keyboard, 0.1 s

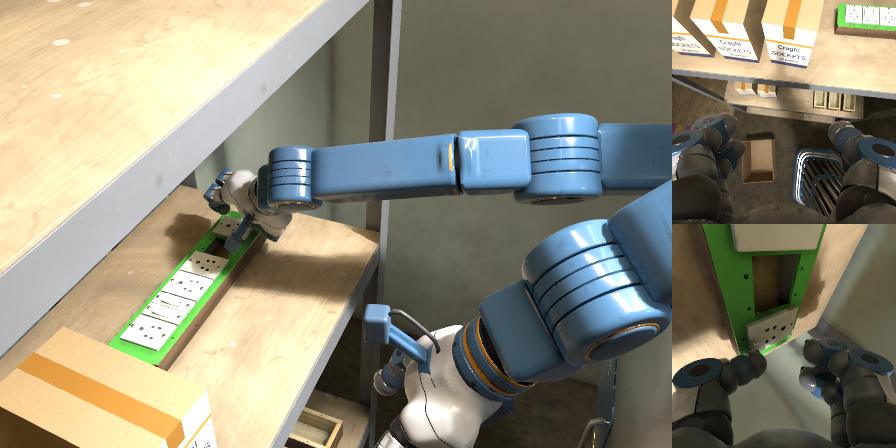R -144 603 818, -43 67 60, -75 -64 18, 30, tips 0 -27 107, 15 25 109, -16 25 109. L 41 465 327, -56 82 11, 20 0 98, 84, tips 0 54 116, 15 -53 117, -15 -52 117. Camera 674, 0 61 79, 100 0 0

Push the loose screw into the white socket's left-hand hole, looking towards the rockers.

R> a1 r4
